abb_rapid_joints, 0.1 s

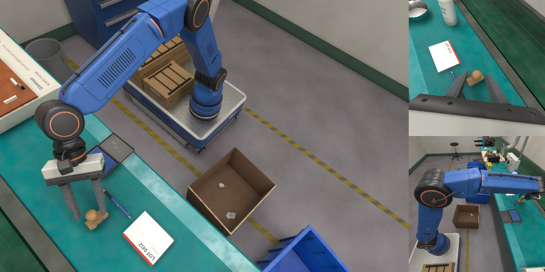R joints 83 24 78 32 55 -60, 500 -921 70, 48 -34 -80, -59 -81 -1, 56. Camera 768 -865 750, -25 45 -86, 75 65 12
MoveAbsJ [82.7,24.1,78.3,32.1,55.4,-60.1], vmax, fine, tool0;
g_MoveTo 56.1;

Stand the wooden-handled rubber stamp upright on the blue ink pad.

MoveAbsJ [82.3,24.9,78.6,32.5,54.2,-60.4], vmax, fine, tool0;
